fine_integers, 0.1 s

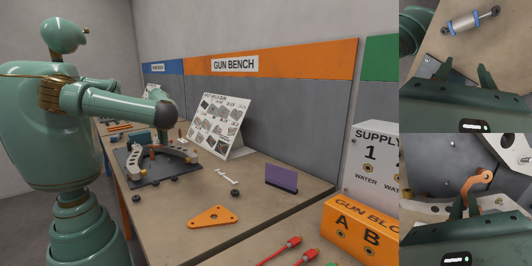R 412 -91 943, -1 0 -100, -49 87 0, 13. L 309 346 984, 6 -11 -99, 89 46 0, 59. Base. Camera 117 -1027 1287, 44 85 -30, 88 -48 -6
41166,-9127,94327,7863,-30314,-40,1330,30895,34560,98375,15695,25868,-967,5895,0,0,0

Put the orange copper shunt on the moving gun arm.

41078,-9176,93885,7853,-30321,-54,0,30879,34570,98365,15696,25869,-964,5895,2,1,1
